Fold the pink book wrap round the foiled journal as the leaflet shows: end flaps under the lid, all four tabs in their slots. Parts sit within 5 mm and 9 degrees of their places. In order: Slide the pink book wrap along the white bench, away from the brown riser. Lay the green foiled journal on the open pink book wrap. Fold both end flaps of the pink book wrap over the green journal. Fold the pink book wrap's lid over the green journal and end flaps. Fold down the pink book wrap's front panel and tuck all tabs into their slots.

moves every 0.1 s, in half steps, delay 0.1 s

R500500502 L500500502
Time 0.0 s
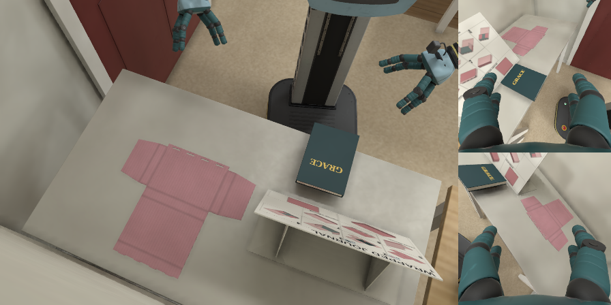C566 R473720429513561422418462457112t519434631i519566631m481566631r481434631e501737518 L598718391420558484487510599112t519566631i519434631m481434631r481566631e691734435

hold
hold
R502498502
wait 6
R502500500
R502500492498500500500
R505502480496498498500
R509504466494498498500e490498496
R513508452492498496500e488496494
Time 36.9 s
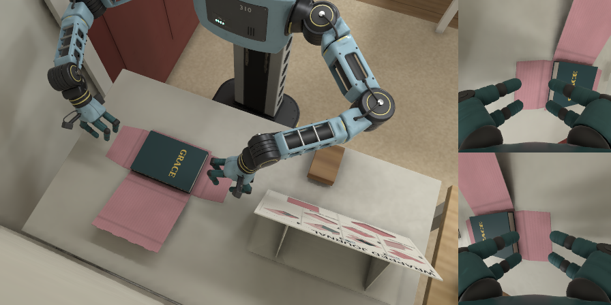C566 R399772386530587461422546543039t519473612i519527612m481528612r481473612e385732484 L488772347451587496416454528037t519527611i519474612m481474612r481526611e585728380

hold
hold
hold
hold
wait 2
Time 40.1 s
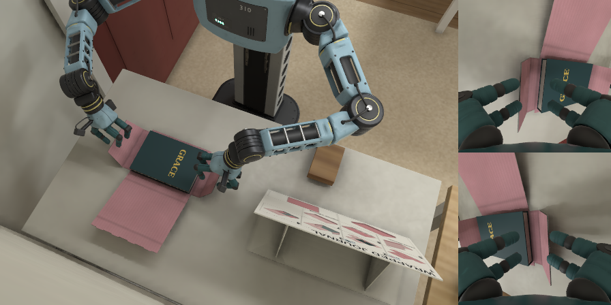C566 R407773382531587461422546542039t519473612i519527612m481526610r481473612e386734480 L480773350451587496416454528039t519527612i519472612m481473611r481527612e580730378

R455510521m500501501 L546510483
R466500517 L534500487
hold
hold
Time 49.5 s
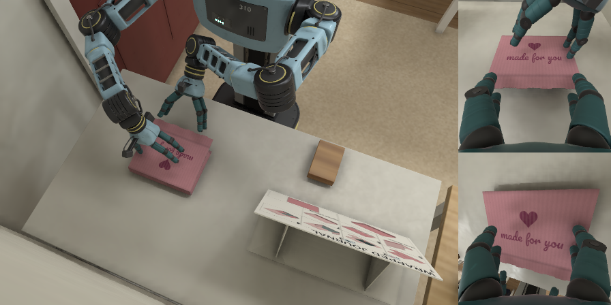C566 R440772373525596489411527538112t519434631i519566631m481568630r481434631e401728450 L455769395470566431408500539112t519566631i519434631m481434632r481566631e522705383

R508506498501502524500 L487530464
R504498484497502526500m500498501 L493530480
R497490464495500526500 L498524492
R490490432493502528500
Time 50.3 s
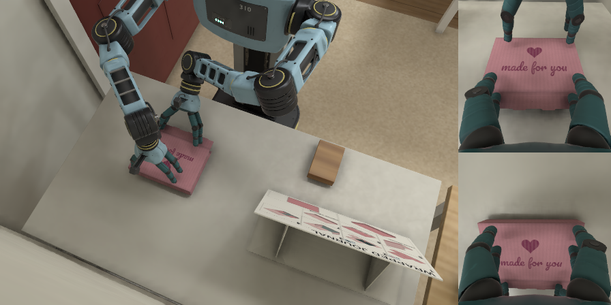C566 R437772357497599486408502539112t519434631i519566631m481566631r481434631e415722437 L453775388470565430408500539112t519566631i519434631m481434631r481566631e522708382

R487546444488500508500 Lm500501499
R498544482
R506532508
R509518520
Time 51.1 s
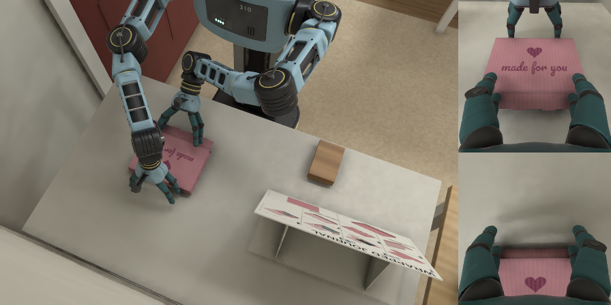C566 R435781347491597479408500539112t519434631i519566631m481566631r481434631e422725434 L453775388470564430408500540112t519566631i519434631m481434630r481566631e522708382

hold
L500500500500500500500
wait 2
L504502506
R504500504 L506504510
Rr500500499 L508508514
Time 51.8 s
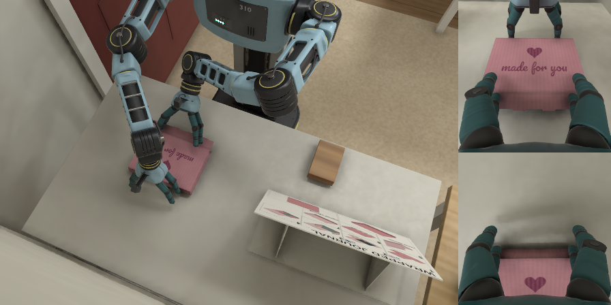C566 R435781348491597480408500540112t519434631i519566631m481566631r481434631e422725434 L453775389470564430408500540112t519566631i519434631m481434631r481566631e522708382

L508512516
L506516516
L506520512
Rm500500501 L504524508498500500500m500502501
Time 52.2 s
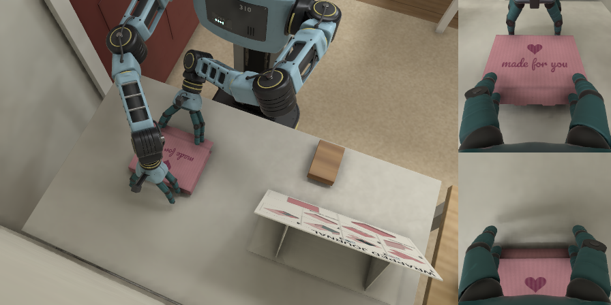C566 R436781348491597480408500540112t519434631i519566631m481566631r481435631e422725434 L454777391470564430408500540112t519566631i519434631m481433631r481567631e521709383

Rr500499500 L502526504496500502500
L502524502490500504500m500503501
L500520500484500506500r500498501
Rm500499500r500499500 L498514496484500508500m500504501
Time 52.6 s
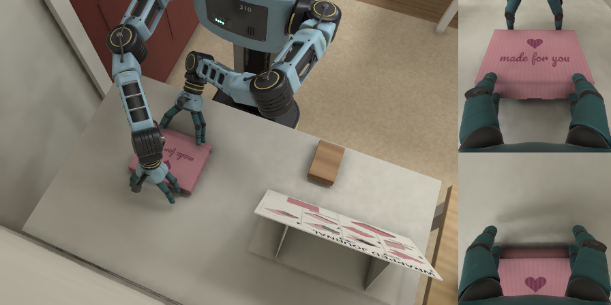C566 R436781348491597480408500540112t519434631i519566631m481567631r481434631e422725433 L454780391469562428408500540112t519566631i519434631m481432631r481567631e519711383

L496506492486500506500r500497501
L496502488494500504500
Rm500499500 L494498484500500500500m500504502
Rr500499500 L491494480506500498500r500497501
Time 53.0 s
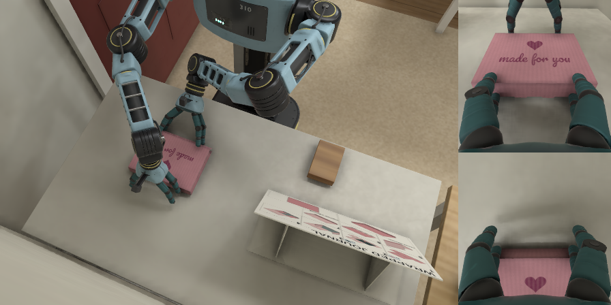C566 R436781348491597480408500540112t519434631i519566631m481566631r481434631e423725433 L454782390467556424408500540112t519566631i519434631m481433630r481567631e517712385

L491492478510500496500m500505502
L493494480514500496500r500497501
L494498484514500494500
L496502490516500494500
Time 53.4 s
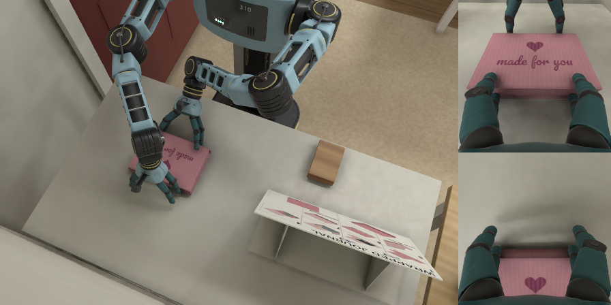C566 R435781348491597479408500540112t519434631i519566631m481566631r481434631e422725433 L452781387469562428408500539112t519566631i519434631m481433631r481567631e520711383

L498504492518500492500m500506503
L498504496522500491500m500506502r500496502
L500502500524500491500
L502502502524500491500i500501500
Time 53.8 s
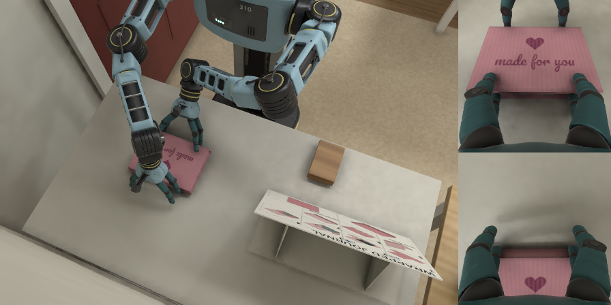C566 R435781348491597479408500539112t519434631i519566631m481566631r481434631e423725433 L452781387473571435408500539112t519567631i519433631m481435632r481565631e523710381

L504500504522500491500
L504500504516500494500t499499500i500502500m500499500r500501500
L502498504m500496499r500502499
R502498504 L502496504r500503499
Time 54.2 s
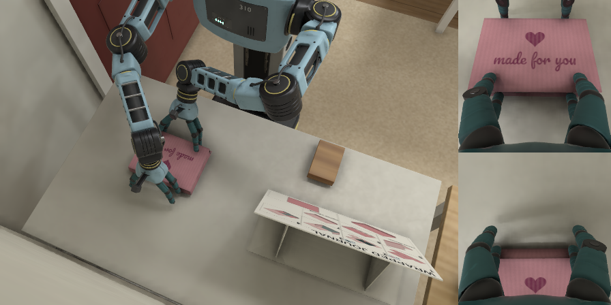C566 R436781348491597480408500539112t519434631i519566631m481566631r481434631e422725434 L452781387476579444408500539112t520567631i519433631m481437632r481564632e525710380

L502494502r500502499
L502498502t499499500
Rr500500499 L502504502
L500508502i500500501
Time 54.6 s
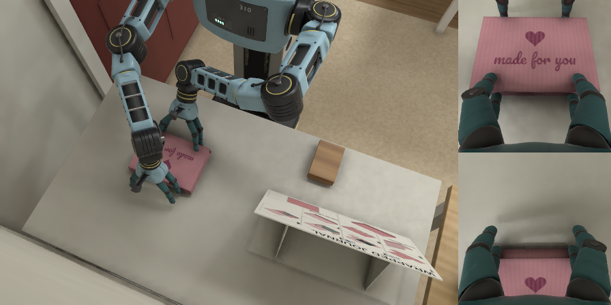C566 R436781348491597480408500539112t519434631i519566631m481566631r481434631e422725434 L453781388476580444408500539112t518566631i519434631m481435632r481566631e526710380

L500510502t500501500
hold
L502506502
Rr500500501 L504496504496500502500
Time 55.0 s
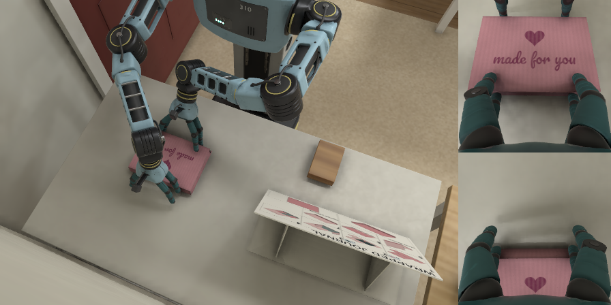C566 R436781348491597479408500539112t519434631i519566631m481566631r481434631e422725434 L452781388476579444408500540112t519566631i519434631m481435632r481566631e525710380

L504486508492500504500
L504484508
Li500500499
L502494504
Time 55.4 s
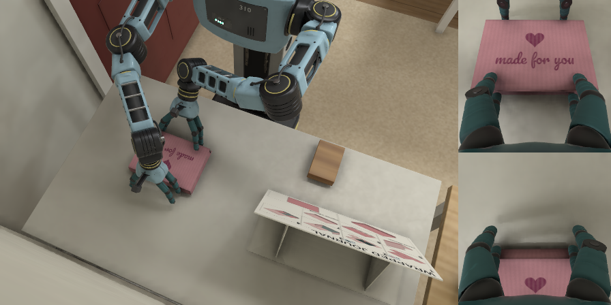C566 R436781348491597480408500539112t519434631i519566631m481566631r481434631e422725434 L453779388475577441408500540112t518566631i519434632m481435632r481566631e525709380

hold
hold
R500480502498500498500 L502488502502500500500
R496458502496500498500 L502478502504500500500
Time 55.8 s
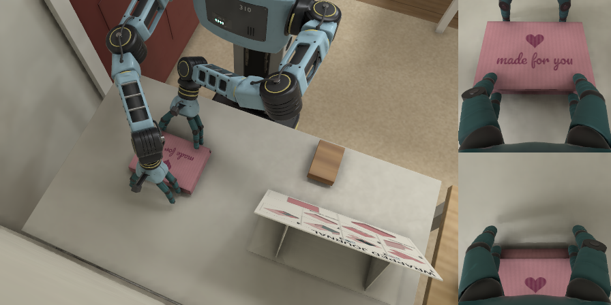C566 R436781348491597479408500539112t519434631i519566631m481566631r481434631e422725434 L453779389475577441408500540112t518566631i519434631m481435632r481566631e525709380

R488434506494498496500 L506466502508502498500
R482422516492498494500 L508460502510502498500
R471414529490498494500 L514452504514502498500
R461414543490498492500 L520444503516502498500
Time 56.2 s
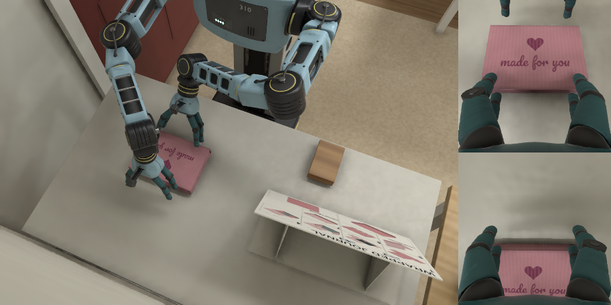C566 R434770349494597475408504538112t519434631i519566631m481566631r481434631e414720437 L454773389475580445409499540112t518566631i519434631m481435632r481566631e529706379

R451422557490496492500 L530438505518502496500
R446434567492496492500 L536436505518502496500
R446448569492498494500 L540440507518502496500
R454460565494498494500 L536450505516502496500
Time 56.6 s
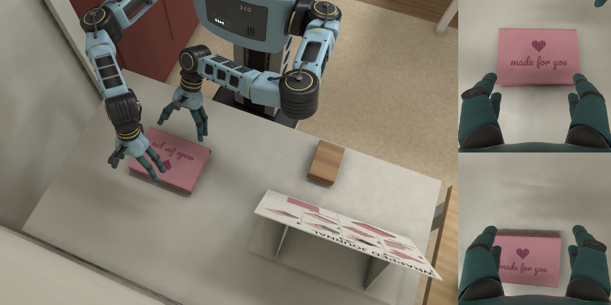C566 R425757358498595469407510536112t519434631i519566631m481566631r481434631e400718449 L459763390476586455409496541112t518566631i519434631m481435632r481566631e538701376

R469476545 L526468503512500496500
L514484502
hold
hold
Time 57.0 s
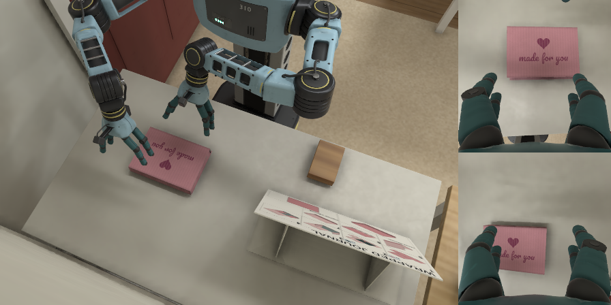C566 R420753365500594466407513535112t519434631i519566631m481566631r481434631e396717455 L463757390477589460409495542112t518566631i519434631m481435632r481566631e542700376

hold
hold
hold
hold
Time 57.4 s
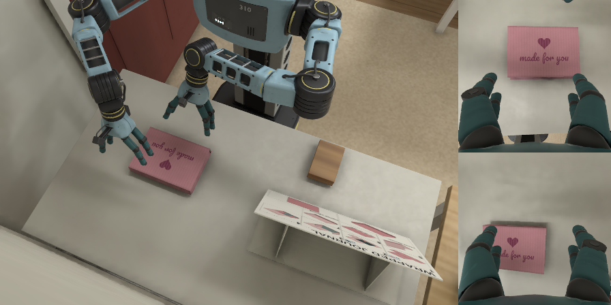C566 R420753365501594467407513535112t519434631i519566631m481566631r481434631e396717455 L463757390477589460409495541112t518566631i519434631m481435632r481566631e542700376

hold
hold
hold
hold
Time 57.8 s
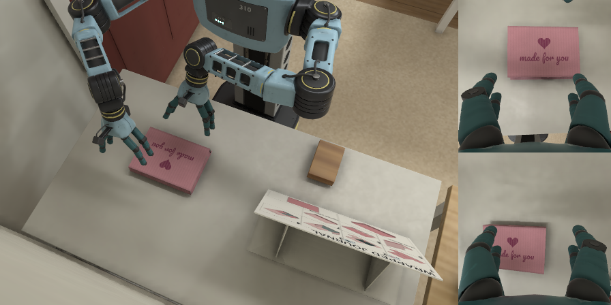C566 R420753365501594467407513535112t519434631i519566631m481566631r481434631e396717455 L463757390478589460409495541112t518566631i519434631m481435632r481566631e542700376

hold
hold
hold
hold
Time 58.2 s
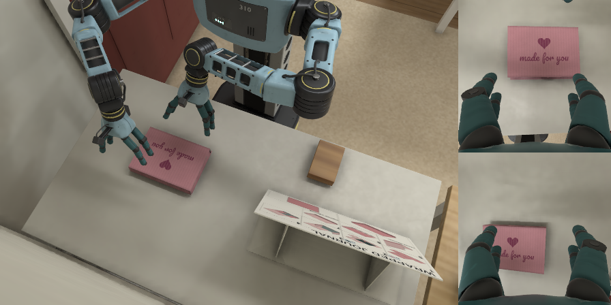C566 R420753365501594467407513535112t519434631i519566631m481566631r481434631e396717455 L463757390478589460409495541112t518566631i519434631m481435632r481566631e542700376

done
